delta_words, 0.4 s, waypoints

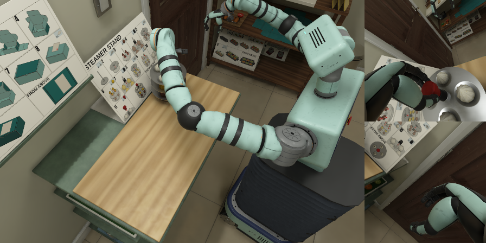R 155 769 1112, 0 100 0, -88 0 47, 43, tips 13 12 104, 20 67 105, 5 68 106. L -54 741 853, 0 100 0, 6 0 -100, 25, tips 16 -21 104, 19 -60 105, 4 -58 104. Base. Camera 1795, 1 81 59, 100 -1 0

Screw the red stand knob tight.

R right 0 tipaway 0 open 1t500500500i500500500m500499500 L right 1 cw 1 open 6t500503500i500496500m500496500 B500500500
